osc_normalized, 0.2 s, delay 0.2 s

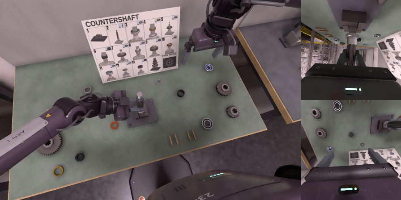R 484 -168 1144, 0 0 -100, 0 100 0, 110. L 419 59 971, -4 -87 -49, 100 -4 -1, 27. Base. Camera 222 103 1577, 33 -13 -94, -26 -96 5

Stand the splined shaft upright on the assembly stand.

[0.000, 0.000, 0.000, 0.000, 0.000, 0.000, -1.00, -0.001, -0.001, -0.033, 0.000, 0.000, 0.000, 0.99, 0.000, 0.000, 0.000]
